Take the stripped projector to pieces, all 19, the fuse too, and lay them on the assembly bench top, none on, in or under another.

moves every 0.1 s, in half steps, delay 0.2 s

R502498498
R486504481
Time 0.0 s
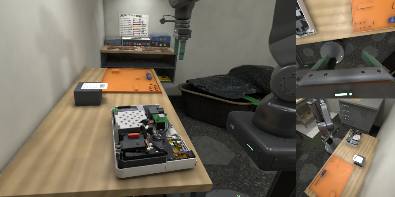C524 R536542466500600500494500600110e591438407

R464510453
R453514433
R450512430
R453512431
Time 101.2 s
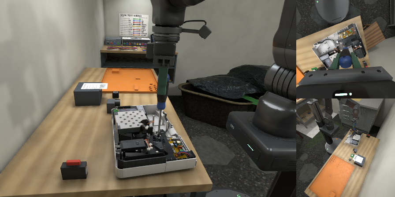C524 R510546362501600500497500400032e587438376

hold
hold
R502498502502500500500
R502492502
R500486502
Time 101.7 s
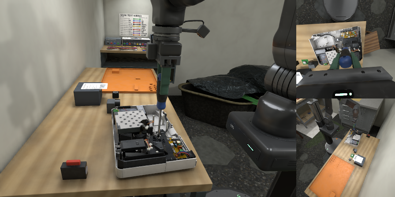C524 R510546363501600500515500401032e587438376

R500486502500508500500
R502492500500546500500
R502496500500586502500
R502498500502604502500
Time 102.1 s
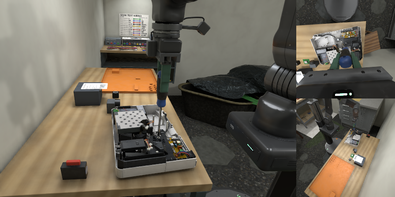C524 R510544363501600501513500401032e588438377

R502500500502606500500
R502500500500606500500
R500500502500608502500
R500498502502608502500
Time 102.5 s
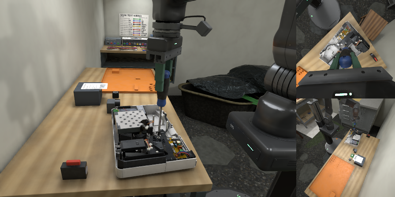C524 R510544362501600501444501417032e588438377

R502498500502606500500
R502498500500606500500
R500498500500608502500
R500498500500608502500
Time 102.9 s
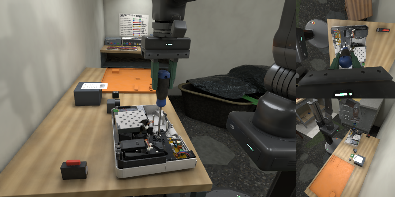C524 R510544362501600501401501484032e588438377

R502500500500608500500
R502500500500608500500
R502500502500608500500
R502498502502608500500
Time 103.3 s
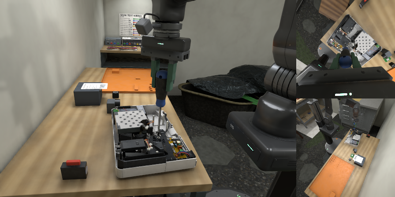C524 R510544362501600501421500561032e588438377

R502498502502608500500
R502500502500608502500
R502500502500608502500
R502498502500606502500
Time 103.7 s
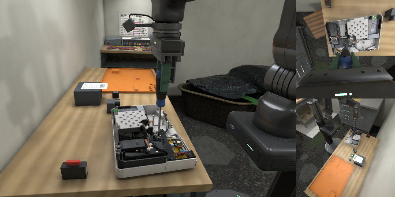C524 R510544362501600501491499600032e587438376

R502498500500606500500
R502498500500608500500
R502498502502608500500
R502498502502608502500
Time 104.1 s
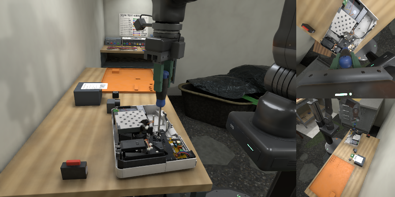C524 R510544362501600500566499575032e588438377

R502498502500600502500
R504498502500562502500
R502498500500522500500
R502498500
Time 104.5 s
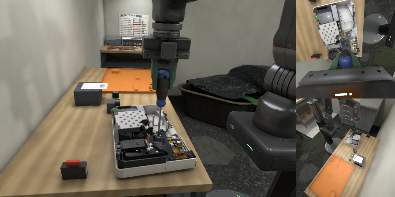C524 R510544363501600501600499505032e588438377

hold
hold
hold
hold
